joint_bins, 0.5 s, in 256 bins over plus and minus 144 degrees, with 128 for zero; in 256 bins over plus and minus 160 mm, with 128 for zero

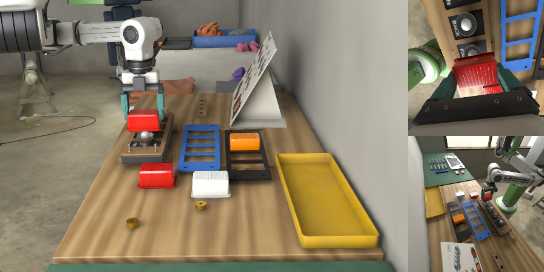R joints -117 80 93 129 -80 -94 69, 514 251 139, 0 0 -100, 98 18 0, 85. Torso joints 473. Base. Camera 937 -939 533, -20 92 -35, 98 20 -3

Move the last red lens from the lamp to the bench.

146 125 128 135 130 125 104 204 129 128 128 128
